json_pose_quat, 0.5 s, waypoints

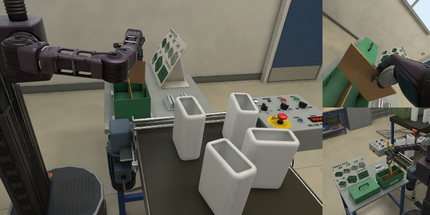R 474 101 155, -1 10 -99, 21 97 10, 0, tips 14 33 103, 18 44 106, 4 43 105, -10 40 102, -23 41 91. Base. Camera 325 -1007 621, 22 81 -54, 97 -24 3
{"arm": {"position": [0.474, 0.101, 0.155], "rotation": [0.008, -0.107, -0.993, -0.050], "gripper": 0.000, "thumb": [0.014, 0.033, 0.103], "index": [0.018, 0.044, 0.106], "middle": [0.004, 0.043, 0.105], "ring": [-0.010, 0.040, 0.102], "little": [-0.023, 0.041, 0.091]}, "base": [0.000, 0.000, 0.000]}

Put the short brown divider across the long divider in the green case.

{"arm": {"position": [0.474, 0.103, 0.128], "rotation": [0.013, -0.051, -0.996, -0.066], "thumb": [0.015, 0.062, 0.087], "index": [0.016, 0.022, 0.095], "middle": [0.004, 0.037, 0.102], "ring": [-0.010, 0.037, 0.100], "little": [-0.023, 0.041, 0.092]}, "base": [0.000, 0.000, -0.001]}
